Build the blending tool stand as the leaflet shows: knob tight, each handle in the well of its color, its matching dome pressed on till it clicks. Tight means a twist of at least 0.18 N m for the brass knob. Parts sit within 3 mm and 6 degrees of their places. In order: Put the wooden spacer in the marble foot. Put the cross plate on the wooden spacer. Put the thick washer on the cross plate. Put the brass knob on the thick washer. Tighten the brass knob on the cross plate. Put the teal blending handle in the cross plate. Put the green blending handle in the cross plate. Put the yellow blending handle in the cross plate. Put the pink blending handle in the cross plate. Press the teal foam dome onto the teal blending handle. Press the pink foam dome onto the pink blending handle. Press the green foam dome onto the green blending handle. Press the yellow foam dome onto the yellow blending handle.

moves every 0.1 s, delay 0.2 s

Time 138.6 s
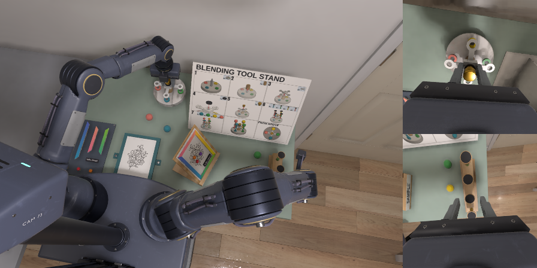C568 R574746297505597525598499482048e524630265 L468762403500600499599500487031e420669351

L498500500500499500509
hold
hold
hold
hold
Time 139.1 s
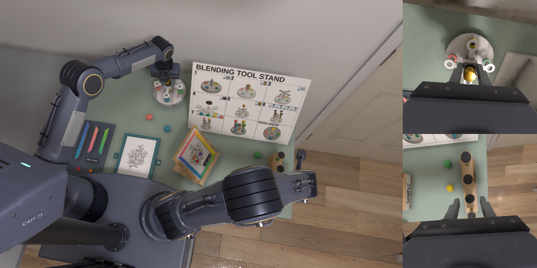C568 R574746297505597525598499482048e524630265 L467762403500600499599500488041e420669351

hold
L500498499
L499497499
L499494499
L499493499
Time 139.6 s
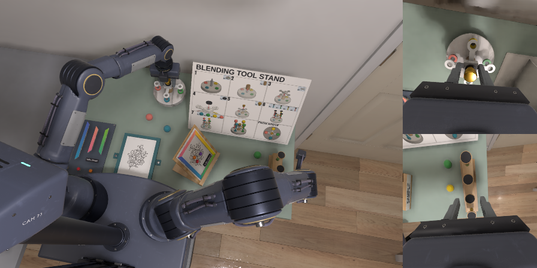C568 R574746297505597525598499482048e524630265 L468762403500600499599500489040e420669350

L500492499
L500492499
L499493499
hold
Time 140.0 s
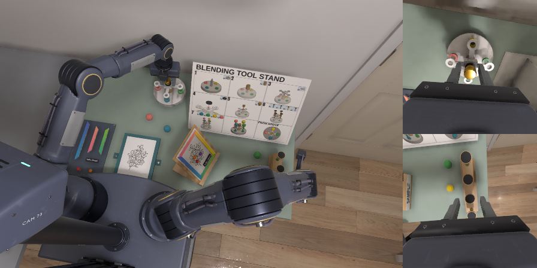C568 R574746297505597525598499482048e524630265 L468760403500600499599500489040e420668350

L498498499
L499499499500500500492
hold
L499499499
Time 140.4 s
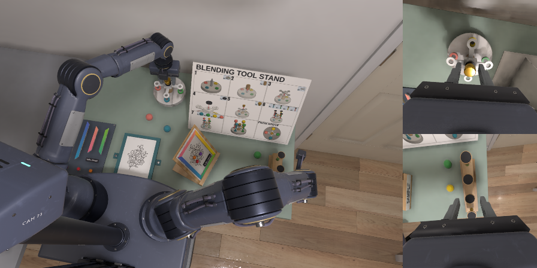C568 R574746297505597525598499482048e524630265 L468758403500600499599500489040e420667350

L499499499500500500492
L499499499500500500492
L499499499500500500492
hold
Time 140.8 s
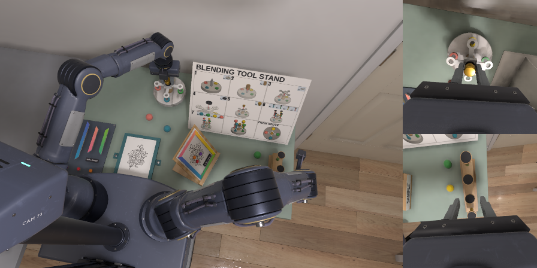C568 R574746297505597525598499482048e524630265 L468758403500600499599500489026e420667350

hold
L499499499500500500492
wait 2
L499499499500505500500
L499499499500510500500
L499499500501515499500
L499499500501518499500
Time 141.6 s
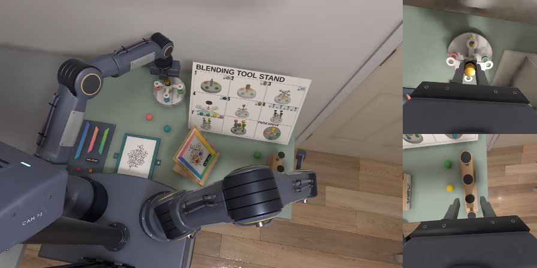C568 R574746297505597525598499482048e524630265 L468758403500600499599500485026e420667350

L499499499500520500500
L499499499500520500500
L499499499500519500500
L499499499500517500500
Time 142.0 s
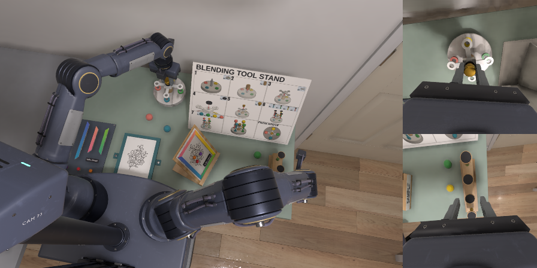C568 R574746297505597525598499482048e524630265 L468758403500600499592500461026e418667350

L499499499500511500500
hold
hold
L499499499500507500500
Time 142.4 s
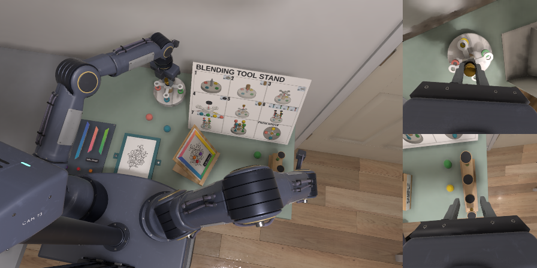C568 R574746297505597525598499482048e524630265 L468758403500600499583500444026e417668351

L499499499500513500500
L499499500500516500500
L499500500500518500500
L498499499500520500500
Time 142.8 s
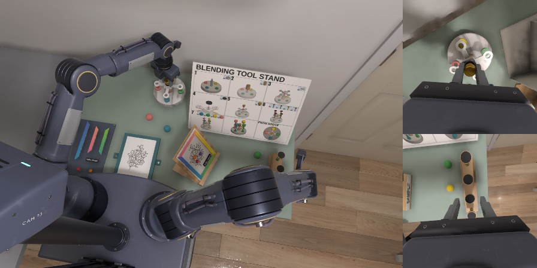C568 R574746297505597525598499482048e524630265 L468758403500600499576500435026e417668351

L498499499500520499500e493503504
L498499499500518499500
L499499499500515500500
L499499499500510500500
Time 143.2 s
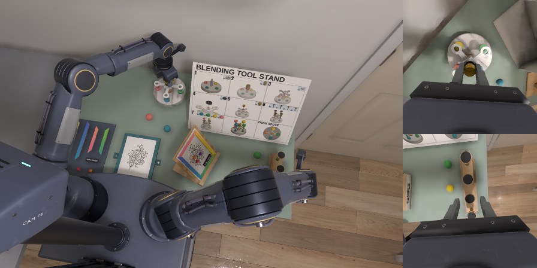C568 R574747297505597525598499482048e524630265 L468758403500600499556499417026e416669352

hold
hold
hold
hold
